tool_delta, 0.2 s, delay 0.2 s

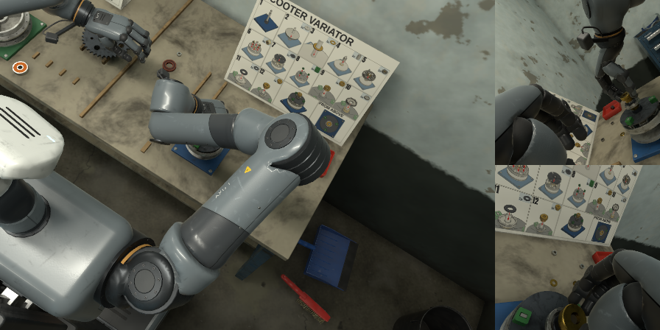R 63 973 515, 0 100 0, 96 0 29, 32, tips 17 22 124, 26 70 125, 6 69 125, -14 43 56. L -135 920 668, 52 84 -13, -82 54 21, 31, tips 17 -23 123, 26 -70 124, 6 -71 125, -15 -71 121. Base. Camera 1106, 16 91 38, 99 -17 0

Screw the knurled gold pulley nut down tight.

R501500500500500500513t500495500i501507500m500508500r500498509 L500500500500500500499t500500500i500501500m500500500r500500500 B500500500
